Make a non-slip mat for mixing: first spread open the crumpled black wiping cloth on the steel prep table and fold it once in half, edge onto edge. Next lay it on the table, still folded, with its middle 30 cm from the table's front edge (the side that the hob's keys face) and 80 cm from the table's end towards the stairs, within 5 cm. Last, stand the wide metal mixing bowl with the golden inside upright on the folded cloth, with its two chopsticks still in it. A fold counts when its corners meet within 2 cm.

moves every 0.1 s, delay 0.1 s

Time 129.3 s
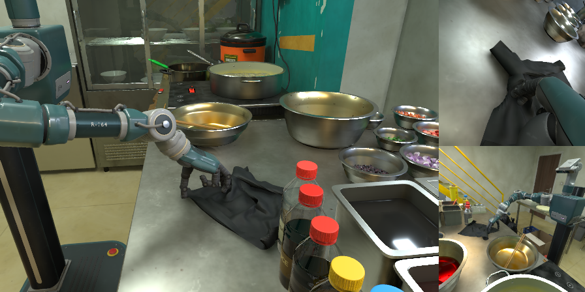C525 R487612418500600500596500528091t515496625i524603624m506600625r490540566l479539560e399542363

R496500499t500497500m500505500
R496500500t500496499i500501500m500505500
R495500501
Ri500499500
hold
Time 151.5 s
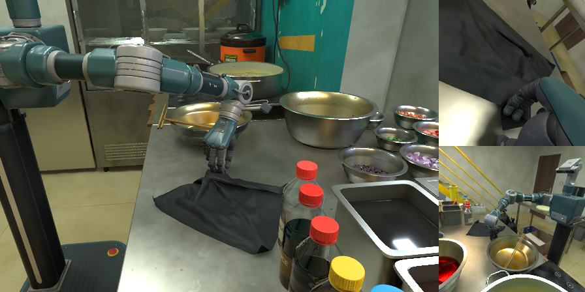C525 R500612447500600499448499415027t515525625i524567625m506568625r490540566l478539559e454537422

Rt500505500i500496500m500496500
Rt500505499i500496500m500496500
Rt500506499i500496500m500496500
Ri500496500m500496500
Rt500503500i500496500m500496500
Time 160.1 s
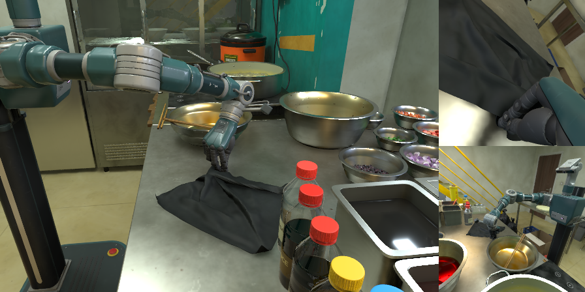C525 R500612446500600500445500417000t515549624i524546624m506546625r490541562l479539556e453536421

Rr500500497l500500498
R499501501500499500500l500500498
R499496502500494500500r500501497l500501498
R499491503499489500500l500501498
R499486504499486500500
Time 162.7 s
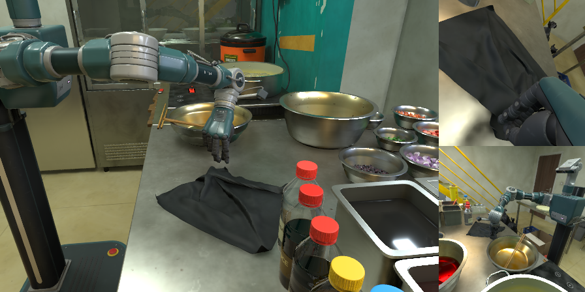C525 R500605448499600500468500405001t514538622i526553626m503556627r490541564l478540557e453530419

R498501499500506500500t501497501i500507500m501502499r500500502
R499502499500506500500t501495501i499508500m501505499
R499502500500506500500t501499500i498502498m501501499
R498502500500506500500t500495500i499506499m502505499
R498501500500506500500t500499501i499502499m502501500
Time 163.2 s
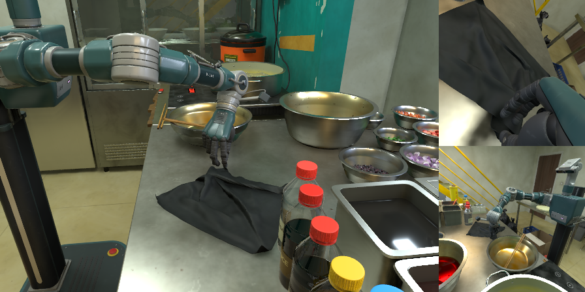C525 R500606448500600500458500409015t514532623i525561626m504562626r490541566l478540559e453532420

R499501499500506500500t500494501i499507500m501506500
R499502499500506500500t501499501i499502500m500501500
R499502499500506500500t501494500i499506499m501506499
R498502500500505500500t501499500i500501499m501501499
R499503500499505500500t500495500i500505500m501505500
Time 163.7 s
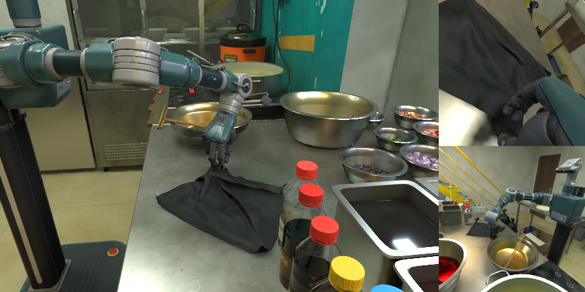C525 R500607447500600500450500414025t515527624i524567626m506567625r490541566l478540559e453533420

R499506500499504500500t500493500i500506500m500506500
R499510500i500506500
R499513500t500496500
R499510500
Rm500501500
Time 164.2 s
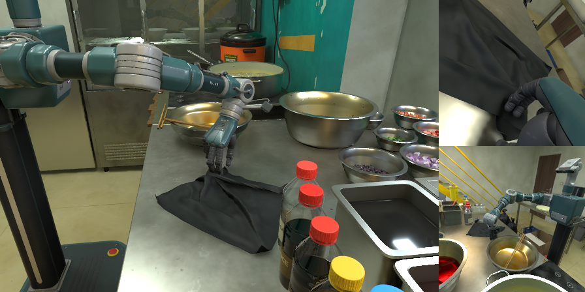C525 R500611447499600499445499417041t515519624i524575625m506574625r490541566l478540559e454536422

R498502501t500502500i500499500m500500501
Rt500506500i500496500m500496500
hold
Rt500505500i500496500m500496500
Rt500504500i500496500m500496500
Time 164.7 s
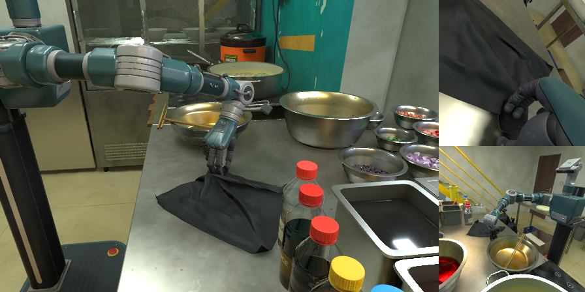C525 R500612446500600499445499417032t515524624i524572625m506571625r490541566l478540559e454536422

Rt500504500i500496500m500496500
Rt500504500i500496500m500496500
Rt500504500i500496501m500496501
Rt500504500m500496501
Rt500504500i500496500m500496500
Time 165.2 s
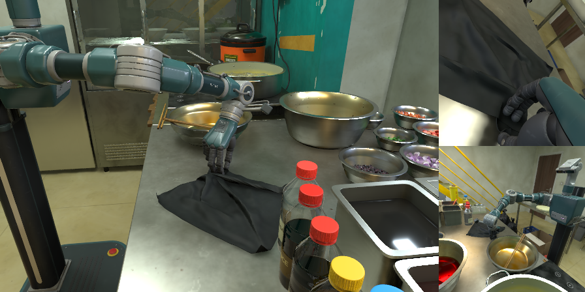C525 R500612446500600499445499417020t515530624i524566626m506564625r490541566l478540559e454536422

Rt500504500i500494500m500495500
Rt500504500i500494500m500495500
Rt500504500i500495500m500495500
Rt500504500i500494500m500495500
Rt500505500i500495500m500495500
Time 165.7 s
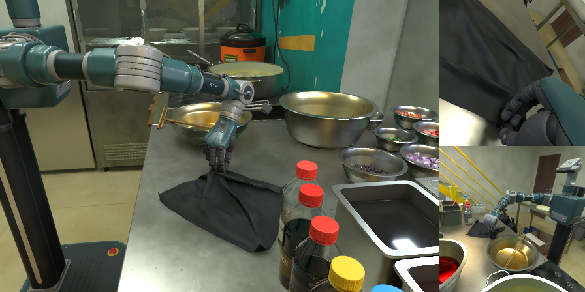C525 R500612446500600499445499417006t515536625i524557625m506557625r490541566l478540559e454536422

Rt500505500i500495500m500495500
Rt500505500i500495500m500495500
Rt500506500i500495500m500495500
Rt500507499i500494499m500495500
Rt500508499m500499500
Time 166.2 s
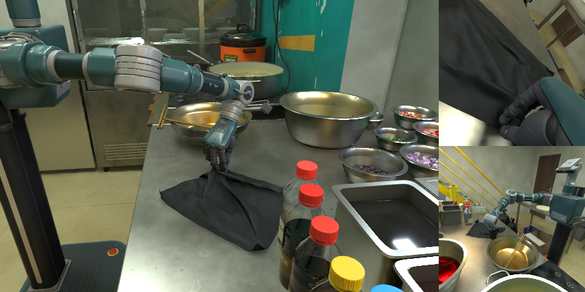C525 R500612446500600499445499417000t515539626i524551626m507552626r490541566l478540559e454536422

R499503501t501514495i498494498m499493497r500500499
Rt503530487i495488495m498486493r500500497l501500498
Rt505541476i493482491m497479487
Rt506542476i494481490r500500497l501501497
Rr500500497
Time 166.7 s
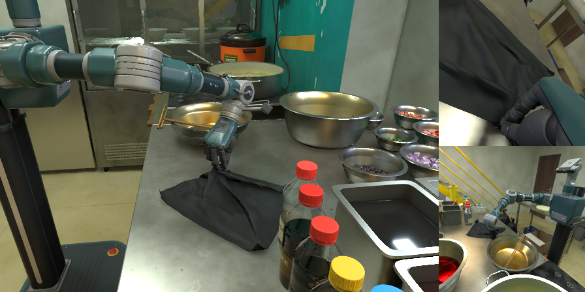C525 R500612447500600499445499416000t515543625i523547625m507550625r490541563l479540557e454536422

Rt505540476l500500498
Ri493483491r500500497l500500498
Rl500500498
Rr500501497l500501498
R498499501500496500500l500501498
R498493503500491500500r500501498l500501498
R498488504500487500500r500501498l500501498
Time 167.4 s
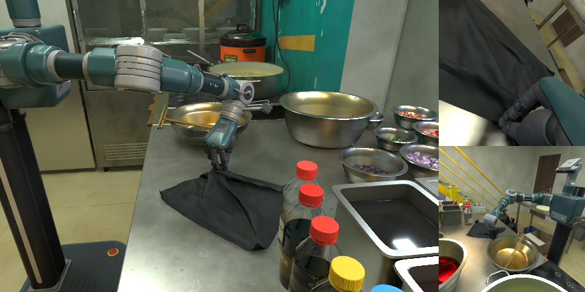C525 R500612447500600499448499415000t515546624i524548625m506548625r490541558l478541553e453535421

R498485504500485500500t505536478e498486496
R498485504500485500500r499501499e498484497
R498485504500485500500r499501499e498488496
R499490503500489500500e498493496
R499495502
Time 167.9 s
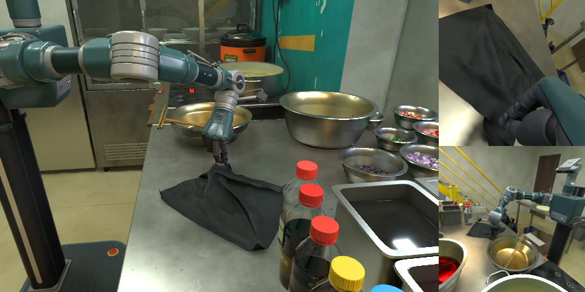C525 R500605448500600500469499405000t515548623i524548625m506547624r490543556l478542551e453530419

hold
Rt500495501i499502500m500503501r500499503l501498503
Rr500498506l501498505
Rt499500500i498499499m500501500r500498507l501498506
Rt502518492i497490496m499493496r500501499l500501499
